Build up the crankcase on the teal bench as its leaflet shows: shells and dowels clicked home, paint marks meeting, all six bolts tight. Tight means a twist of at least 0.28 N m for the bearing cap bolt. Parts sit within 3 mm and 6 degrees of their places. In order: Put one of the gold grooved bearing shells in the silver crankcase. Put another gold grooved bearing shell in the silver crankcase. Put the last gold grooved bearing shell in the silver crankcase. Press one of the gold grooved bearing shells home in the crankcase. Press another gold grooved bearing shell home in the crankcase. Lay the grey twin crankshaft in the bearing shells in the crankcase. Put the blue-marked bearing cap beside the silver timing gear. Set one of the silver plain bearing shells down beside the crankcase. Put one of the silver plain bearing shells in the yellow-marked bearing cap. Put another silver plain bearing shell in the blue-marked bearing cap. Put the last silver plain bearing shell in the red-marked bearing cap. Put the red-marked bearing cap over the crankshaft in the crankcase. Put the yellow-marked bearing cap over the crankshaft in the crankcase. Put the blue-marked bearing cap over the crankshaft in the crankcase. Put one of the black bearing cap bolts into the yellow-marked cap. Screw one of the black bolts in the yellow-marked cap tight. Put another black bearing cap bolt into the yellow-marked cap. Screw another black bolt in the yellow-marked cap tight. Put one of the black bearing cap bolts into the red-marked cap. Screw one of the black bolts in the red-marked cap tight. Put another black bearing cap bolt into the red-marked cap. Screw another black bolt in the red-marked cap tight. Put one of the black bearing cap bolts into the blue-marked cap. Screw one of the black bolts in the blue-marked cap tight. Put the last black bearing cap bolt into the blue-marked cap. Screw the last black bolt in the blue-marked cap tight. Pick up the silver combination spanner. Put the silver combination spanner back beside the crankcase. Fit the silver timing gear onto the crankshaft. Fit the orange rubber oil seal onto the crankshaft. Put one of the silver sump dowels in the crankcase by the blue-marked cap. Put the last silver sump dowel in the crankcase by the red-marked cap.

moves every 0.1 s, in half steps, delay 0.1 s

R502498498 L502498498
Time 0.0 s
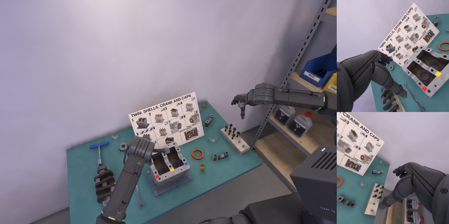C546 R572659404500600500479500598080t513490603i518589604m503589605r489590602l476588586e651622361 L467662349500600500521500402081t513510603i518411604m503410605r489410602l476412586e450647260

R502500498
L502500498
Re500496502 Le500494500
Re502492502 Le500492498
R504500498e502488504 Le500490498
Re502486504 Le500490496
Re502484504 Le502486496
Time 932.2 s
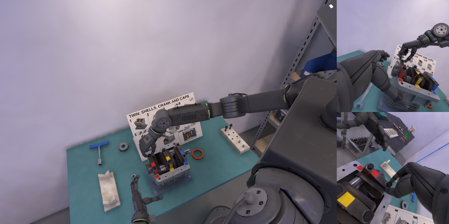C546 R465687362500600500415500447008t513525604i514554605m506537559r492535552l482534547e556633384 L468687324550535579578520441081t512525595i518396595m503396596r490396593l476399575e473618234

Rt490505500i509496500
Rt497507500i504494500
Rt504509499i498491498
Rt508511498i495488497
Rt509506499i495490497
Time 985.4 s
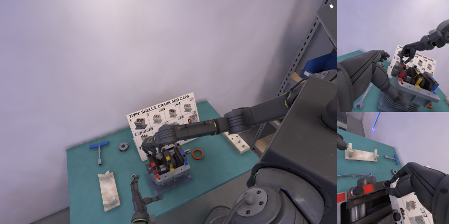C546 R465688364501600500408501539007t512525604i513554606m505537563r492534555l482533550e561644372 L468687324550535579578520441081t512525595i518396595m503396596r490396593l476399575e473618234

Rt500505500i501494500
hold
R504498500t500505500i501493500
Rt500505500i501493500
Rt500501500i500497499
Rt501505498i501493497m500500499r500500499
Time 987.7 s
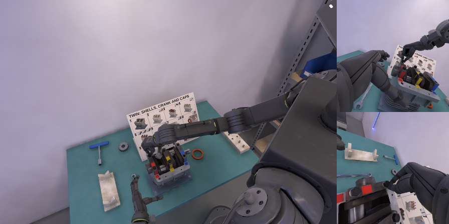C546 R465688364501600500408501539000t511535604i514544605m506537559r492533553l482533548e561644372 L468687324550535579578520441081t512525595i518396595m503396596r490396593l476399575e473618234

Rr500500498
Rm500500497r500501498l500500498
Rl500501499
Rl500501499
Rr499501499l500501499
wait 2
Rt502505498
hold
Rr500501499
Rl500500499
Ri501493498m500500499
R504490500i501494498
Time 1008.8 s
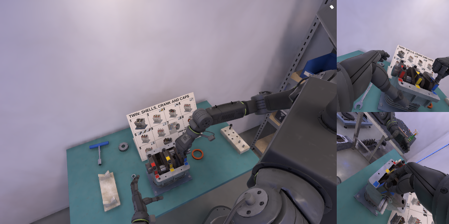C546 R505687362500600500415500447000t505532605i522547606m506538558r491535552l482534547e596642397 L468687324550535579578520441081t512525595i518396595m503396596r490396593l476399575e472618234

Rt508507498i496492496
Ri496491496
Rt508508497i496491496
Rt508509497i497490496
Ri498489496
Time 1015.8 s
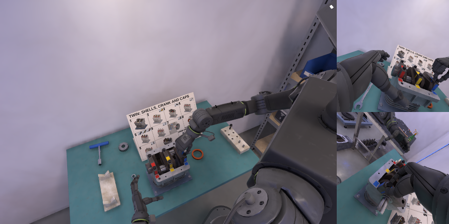C546 R505687362500600500415500447008t514524605i513553605m506538558r491535552l482534547e596642397 L468687324550535579578520441081t512525595i518396595m503396596r490396593l476399575e472619234

Rt489505500i510495500
Rt493506500i506494500
Rt500508500i501493499
Rt506510499i495490498
Rt508510498i494489496
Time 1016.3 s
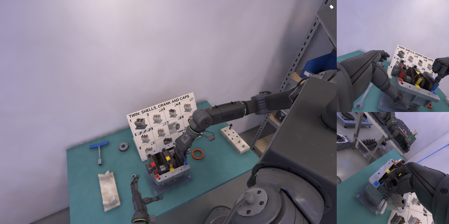C546 R505687362500600500415500447000t504531605i524547606m506538558r491535552l482534547e596642397 L468687324550535579578520441081t512525595i518396595m503396596r490396593l476399575e472618234

Rt509505499i496492497
Ri497492497
Rt508506499i496492497
Rt508507498
Rt508508497i496491496
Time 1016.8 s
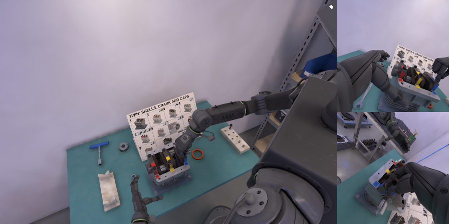C546 R505687362500600500415500447000t507530605i520548606m506538558r491535552l482534547e596642397 L468687324550535579578520441081t512525595i518396595m503396596r490396593l476399575e472619234

Rt508509497i497490496
Ri497490496
Rt507510496i498489496
hold
Rt503499500i499500500
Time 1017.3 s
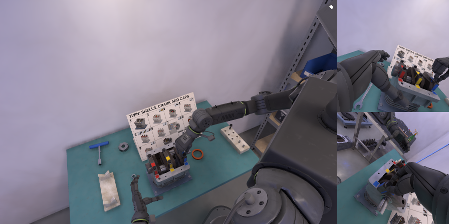C546 R505687362500600500415500447003t512528605i514550606m506538558r491535552l482534547e596642397 L468687324550535579578520441081t512525595i518396595m503396596r490396593l476399575e472619234

Rt502496500i499504500
Rt501496500
Rt497497500i503502500
Rt491500500i507500500
Rt489503500i510497500
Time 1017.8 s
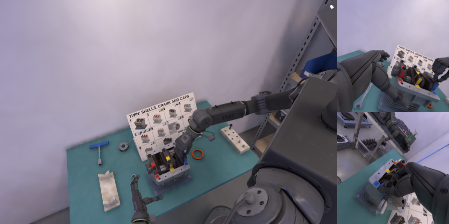C546 R506687362500600500415500447009t512524605i515553606m506538558r491535552l482534547e596642397 L468687324550535579578520441081t512525595i518396595m503396596r490396593l476399575e472618234

Rt490505500i508495500
Rt497507500i503494499
Rt504509499i497491498
Rt509511498i495489497
Rt509506499i495491497
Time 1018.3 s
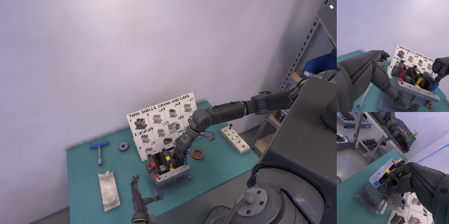C546 R505687362500600500415500447000t504531605i523548606m506538558r491535552l482534547e596642397 L468687324550535579578520441081t512525595i518396595m503396596r490396593l476399575e472619234

hold
Rt508505499i496492497
Rt508507498i496491497
Rt508507497i496491496
Rt508508497i496490496
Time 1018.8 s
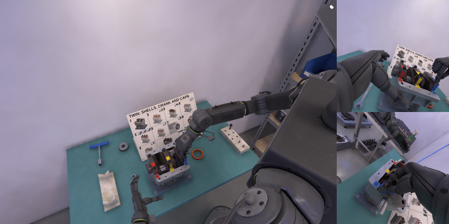C546 R505687362500600500415500447001t508530605i519549607m506538558r491535552l482534547e596642397 L468687324550535579578520441081t512525595i518396595m503396596r490396593l476399575e472619234

Rt508509497
Ri498489496
hold
Rt503500500i499500500
Rt502497500i500503500
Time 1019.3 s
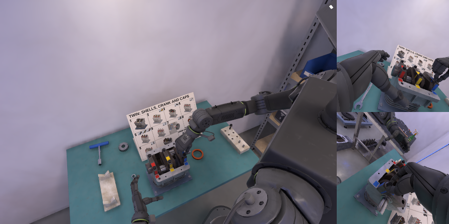C546 R505687362500600500415500447003t513528605i513550606m506538558r491535552l482534547e596642397 L468687324550535579578520441081t512525595i518396595m503396596r490396593l476399575e472619234

Rt501496499i499504499
Rt498497499i501503499
R502500500t493499500i505501500
Rt490502500i510498500
Rt490505500i510495500
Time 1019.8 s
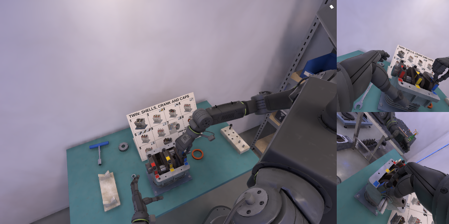C546 R506687362500600500415500447009t512524605i515554606m506538558r491535552l482534547e596642397 L468687324550535579578520441081t512525595i518396595m503396596r490396593l476399575e472618234

Rt495506500i505494500
Rt501508500i499492499
Rt507510499i495490498
Rt508510498i494489496
Rt509505499i496492497
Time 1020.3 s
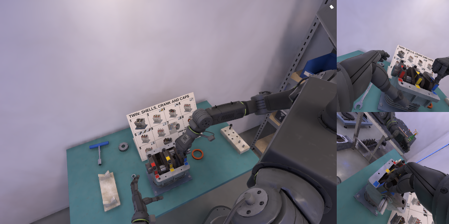C546 R505687362500600500415500447000t505532605i522547606m506538558r491535552l482534547e595642397 L468687324550535579578520441081t512525595i518396595m503396596r490396593l476399575e472619234

Ri496492497
hold
Rt508507498
Rt508508497i497491496
Ri496490496
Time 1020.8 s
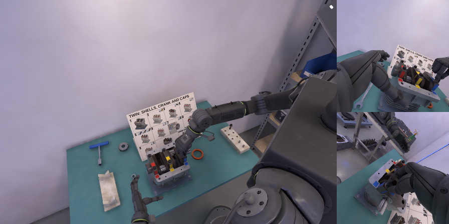C546 R505687362500600500415500447001t508530605i519549606m506538558r491535552l482534547e595642397 L468687324550535579578520441081t512525595i518396595m503396596r490396593l476399575e472619234

Rt508509497
hold
Rt506511496
Rt502498500i499501500
Rt502496500i499504500
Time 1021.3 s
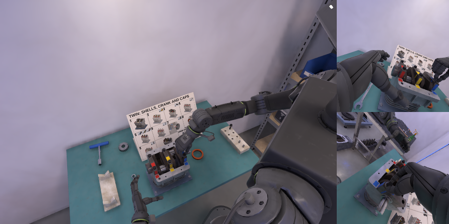C546 R505687362500600500415500447003t513528605i514550606m506538558r491535552l482534547e595642397 L468687324550535579578520441081t512525595i518396595m503396596r490396593l476399575e472619234

Rt500496500
Rt496498500i504502500
Rt491501500i508499500
Rt489504500i510496500
Rt492506499i507495499
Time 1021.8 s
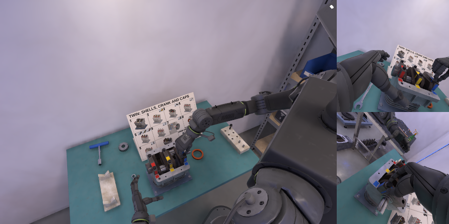C546 R505687362500600500415500447008t508525605i519553606m506538558r491535552l482534547e596642397 L468687324550535579578520441081t512525595i518396595m503396596r490396593l476399575e472618234

Rt499507499i502493499
Rt505509499i497491498
Rt508510499i494489497
Rt508506499i495492497
Rt508505499
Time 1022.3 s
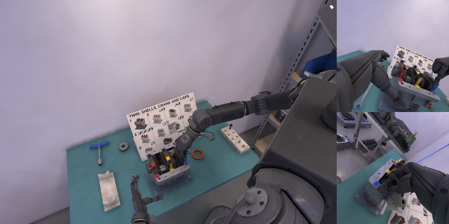C546 R505687362500600500415500447000t505532605i521547606m506538558r491535552l482534547e595642397 L468687324550535579578520441081t512525595i518396595m503396596r490396593l476399575e472619234

Ri497492497
Rt508507498i496491497
R504500500t508507497i496491496
Rt508508497i496490496
Rt508509497
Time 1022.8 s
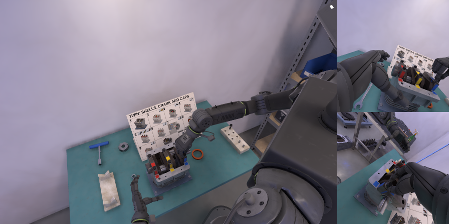C546 R505687362500600500415500447001t508530605i518549606m506538558r491535552l482534547e595642397 L468687324550535579578520441081t512525595i518396595m503396596r490396593l476399575e472619234

Rt507510497i498489496
hold
Rt503500500i499500500
Rt502497500i499503500
Rt502496500i500504500
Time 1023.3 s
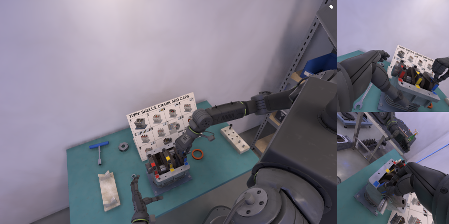C546 R505687362500600500415500447004t513527605i513551606m506538558r491535552l482534547e596642397 L468687324550535579578520441081t512525595i518396595m503396596r490396593l476399575e472618234

Rt498497499i502503499
Rt493499500i507501500
Rt489503500i510497500
Rt490505500i509495500
Rt496507499i504494499
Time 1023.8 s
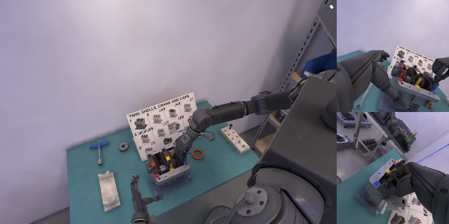C546 R506687362500600500415500447007t505525605i521552606m506538558r491535552l482534547e596642397 L468687324550535579578520441081t512525595i518396595m503396596r490396593l476399575e472618234

Rt503508499i498492498
Rt508510499i495489498
Rt509507500i495491498
hold
Rt508506499
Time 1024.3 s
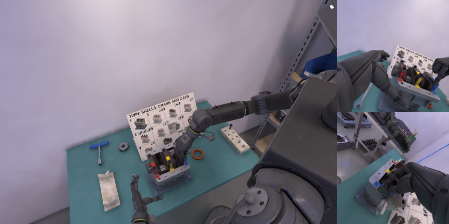C546 R505687362500600500415500447000t505531605i521547606m506538558r491535552l482534547e596642397 L468687324550535579578520441081t512525595i518396595m503396596r490396593l476399575e472618234

Rt508507498i496492497
Rt509507497i496492496
Rt509508497i496491496
Ri496490496
Rt507510497
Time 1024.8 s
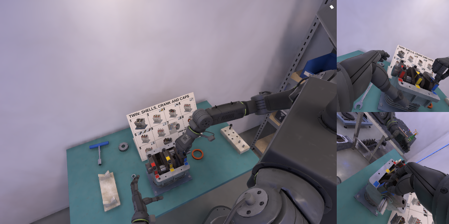C546 R505687362500600500415500447002t509529605i517549606m506538558r491535552l482534547e596642397 L468687324550535579578520441081t512525595i518396595m503396596r490396593l476399575e472619234

hold
Rt503500500i499500500
Rt502498500i499502500
Rt502496499i499504499
Rt500497499i501503499
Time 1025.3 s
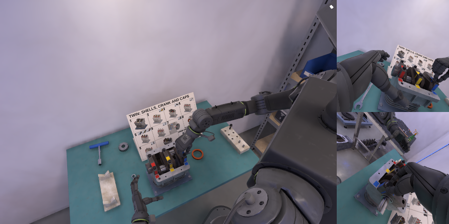C546 R505687362500600500415500447005t513527605i513551606m506538558r491535552l482534547e596642397 L468687324550535579578520441081t512525595i518396595m503396596r490396593l476399575e472619234

Rt495498500i505501500
Rt490501500i509499500
Rt489504500i510496500
Rt493506500i506494500
Rt500508500i500493499
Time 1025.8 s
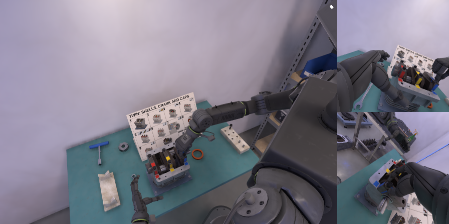C546 R506687362500600500415500447005t504526605i523551606m506538558r491535552l482534547e596642396 L468687324550535579578520441081t512525595i518396595m503396596r490396593l476399575e472618234

Rt506510499i496490498
Rt509511498i495489497
Rt509506499i496492497
Ri496492497
Ri496492497
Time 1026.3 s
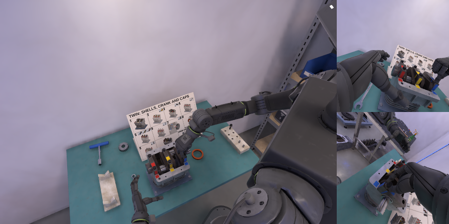C546 R505687362500600500415500447000t506532605i522547606m506538558r491535552l482534547e596642396 L468687324550535579578520441081t512525595i518396595m503396596r490396593l476399575e472618234

Rt508507498i495492497
Rt509508497i496491496
Ri496490496
hold
Rt507510496
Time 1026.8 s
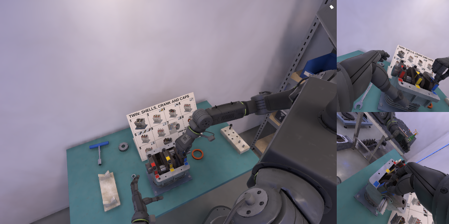C546 R505687362500600500415500447002t510528605i516549606m506538558r491535552l482534547e596642396 L468687324550535579578520441081t512525595i518396595m503396596r490396593l476399575e472619234

Rt506511496
Rt502499500i498501500
Rt502496500i499504500
Rt501496500
Rt497497499i503502499
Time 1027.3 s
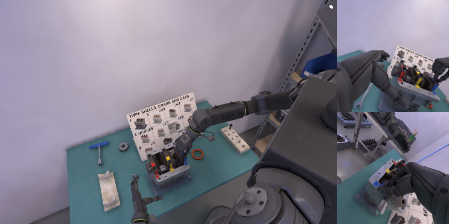C546 R505687362500600500415500447006t514526605i513552606m506538558r491535552l482534547e596642396 L468687324550535579578520441081t512525595i518396595m503396596r490396593l476399575e472618234

Rt492500500i507500500
Rt489504500i510497500
Rt490505500i508496500
Rt497507500i503494499
Rt504509499i497491498
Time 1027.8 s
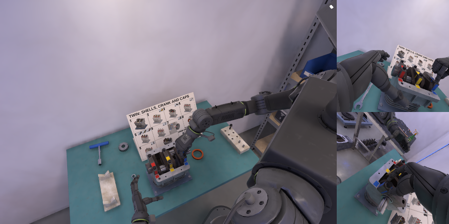C546 R505687362500600500415500447004t502527605i524550606m506538558r491535552l482534547e596642396 L468687324550535579578520441081t512525595i518396595m503396596r490396593l476399575e472619234

Rt509511498i495489497
Rt509506499i495491498
hold
Rt508506499i496492497
Rt508507498
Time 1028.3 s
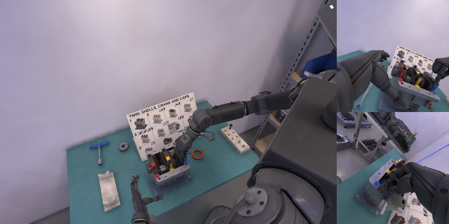C546 R505687362500600500415500447000t506531605i521548607m506538558r491535552l482534547e596642397 L468687324550535579578520441081t512525595i518396595m503396596r490396593l476399575e472618234

Ri496491496
Rt508509497
Rt508509497i496490496
hold
Rt507511496
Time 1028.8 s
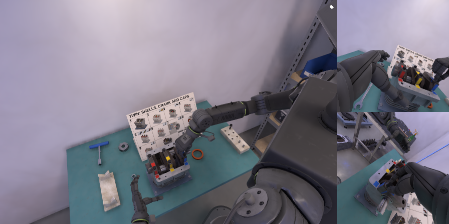C546 R505687362500600500415500447003t511528605i515550606m506538558r491535552l482534547e596642396 L468687324550535579578520441081t512525595i518396595m503396596r490396593l476399575e472619234

Rt503500500i499500500
Rt502497500i500503500
Rt501496500i499504500
Rt498497499i501503499
R502500500t494499499i506501499
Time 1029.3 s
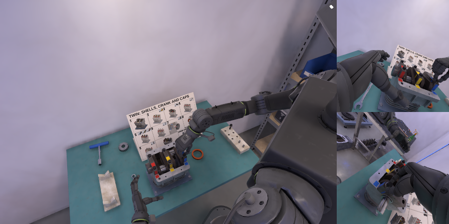C546 R506687362500600500415500447007t514525605i513552606m506538558r491535552l482534547e596642396 L468687324550535579578520441081t512525595i518396595m503396596r490396593l476399575e472618234

Rt490502500i510498500
Rt490505500i510495500
Rt494506500i505494500
Rt501508500i499492499
Rt507510499i495490498
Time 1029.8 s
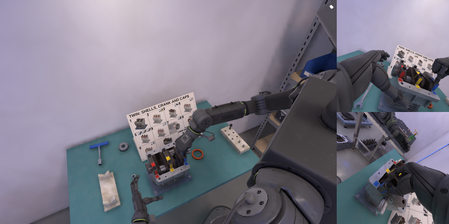C546 R505687362500600500415500447001t503529605i524548606m506538558r491535552l482534547e596642396 L468687324550535579578520441081t512525595i518396595m503396596r490396593l476399575e472618234

Rt508510499i494489497
Rt509506499i496492497
hold
Rt509506498i497492496
Ri496491496
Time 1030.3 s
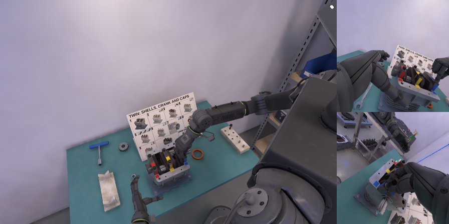C546 R505687362500600500415500447000t507531605i521548606m506538558r491535552l482534547e595642396 L468687324550535579578520441081t512525595i518396595m503396596r490396593l476399575e472619234

Rt508508497i495491496
Rt508509497
Ri497490496
Rt507511496
hold
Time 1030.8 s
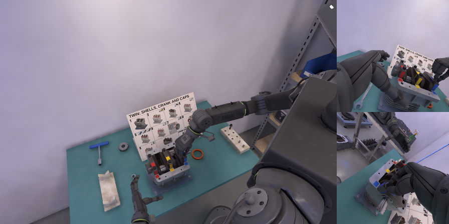C546 R505687362500600500415500447003t511528605i514550606m506538558r491535552l482534547e595642396 L468687324550535579578520441081t512525595i518396595m503396596r490396593l476399575e472619234

Rt502498500i499501500
Rt502496500i500504500
Rt500496500
Rt496498500i504502500
Rt491501500i508499500
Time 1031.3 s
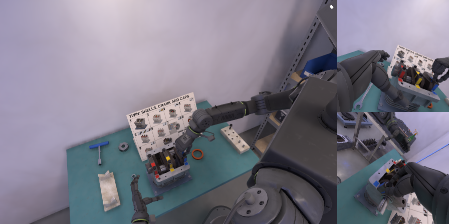C546 R505687362500600500415500447008t514524605i513553606m506538558r491535552l482534547e596642396 L468687324550535579578520441081t512525595i518396595m503396596r490396593l476399575e472618234

Rt489504500i510496500
Rt492506500i507495500
Rt499507499i502494499
Rt505509499i496491498
Rt508510498i494489497
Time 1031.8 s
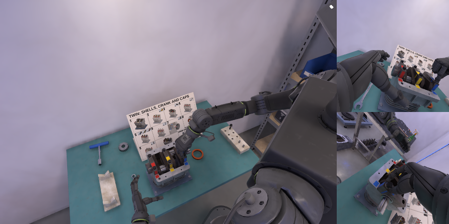C546 R505687362500600500415500447001t503529605i524548606m506538558r491535552l482534547e596642396 L468687324550535579578520441081t512525595i518396595m503396596r490396593l476399575e472619234

Rt508506499i495492497
Ri497492497
Rt508506499i497492497
Rt508507498
Rt508508497i496491496
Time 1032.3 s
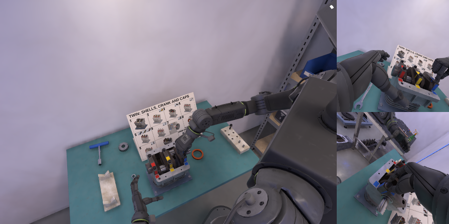C546 R505687362500600500415500447000t506531605i520548606m506538558r491535552l482534547e595642396 L468687324550535579578520441081t512525595i518396595m503396596r490396593l476399575e472619234

Rt509508497
Rt508509497i497490496
Rt507510497
Rt506511497
Rt503500500i498500500
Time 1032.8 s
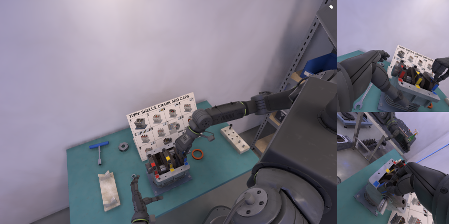C546 R505687362500600500415500447003t511528605i515549606m506538558r491535552l482534547e595642396 L468687324550535579578520441081t512525595i518396595m503396596r490396593l476399575e472619234

Rt502496500i498503500
Rt502496500i499504500
Rt498497499i502503499
Rt493500500i506501500
Rt490503500i510497500
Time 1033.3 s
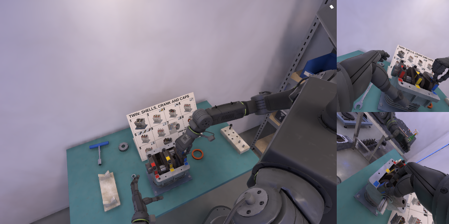C546 R505687362500600500415500447009t512524605i514553606m506538558r491535552l482534547e596642396 L468687324550535579578520441081t512525595i518396595m503396596r490396593l476399575e472618234

Rt490505500i509495500
Rt496506499i504494499
Rt503508499i499492498
Rt508510498i495489497
Rt509507500i495491498
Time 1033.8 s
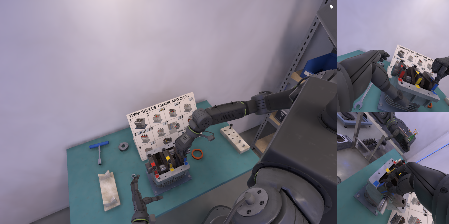C546 R505687362500600500415500447000t504531604i523547605m506538558r491535552l482534547e596642396 L468687324550535579578520441081t512525595i518396595m503396596r490396593l476399575e472619234

hold
Rt508506499i496492497
Rt508507498
Rt508508497i496491496
Rt508508497i496491496
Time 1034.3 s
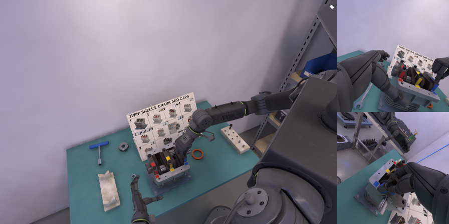C546 R505687362500600500415500447000t507530605i520548606m506538558r491535552l482534547e595642396 L468687324550535579578520441081t512525595i518396595m503396596r490396593l476399575e472619234

Rt508509497i496490496
hold
Rt506511496
Rt503500500i499500500
Rt502498500i499502500
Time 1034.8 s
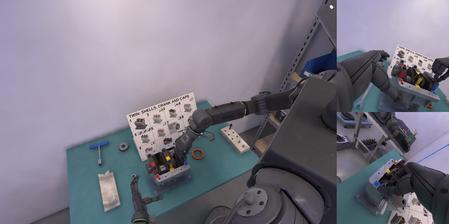C546 R505687362500600500415500447003t513528605i514550606m506538558r491535552l482534547e595642396 L468687324550535579578520441081t512525595i518396595m503396596r490396593l476399575e472619234

R504500500t502496500i499504500
Rt499497499i500503499
Rt495498499i505501499
Rt491502500i509499500
Rt489504500i510496500
